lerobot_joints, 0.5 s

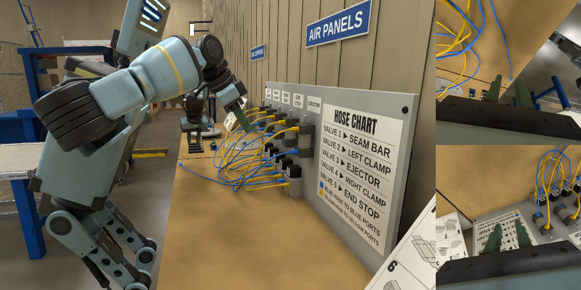R joints 149 78 -98 119 -85 80 -134, 475 -364 335, 50 15 -85, 1 98 18, 28. L joints 143 17 -115 123 -68 87 14, 338 132 174, -7 42 -91, -99 -16 0, 28. Torso joints 422. Base. Camera 331 -1044 466, 10 96 -26, 99 -11 -3
{"right_j1.pos": 149.2, "right_j2.pos": 78.5, "right_j3.pos": -98.2, "right_j4.pos": 119.2, "right_j5.pos": -85.1, "right_j6.pos": 79.9, "right_j7.pos": -134.4, "right_grip.pos": 26, "left_j1.pos": 142.9, "left_j2.pos": 17.0, "left_j3.pos": -115.5, "left_j4.pos": 122.9, "left_j5.pos": -68.0, "left_j6.pos": 86.9, "left_j7.pos": 13.8, "left_grip.pos": 26, "t1.pos": 422.0, "forward.pos": 0.0, "left.pos": 0.0, "turn_left.pos": 0.0}

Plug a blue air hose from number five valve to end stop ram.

{"right_j1.pos": 149.2, "right_j2.pos": 78.5, "right_j3.pos": -98.2, "right_j4.pos": 119.3, "right_j5.pos": -85.1, "right_j6.pos": 79.9, "right_j7.pos": -134.4, "right_grip.pos": 26, "left_j1.pos": 140.5, "left_j2.pos": 25.2, "left_j3.pos": -125.6, "left_j4.pos": 133.0, "left_j5.pos": -77.5, "left_j6.pos": 83.5, "left_j7.pos": 18.6, "left_grip.pos": 32, "t1.pos": 422.1, "forward.pos": 0.1, "left.pos": -0.1, "turn_left.pos": 0.0}
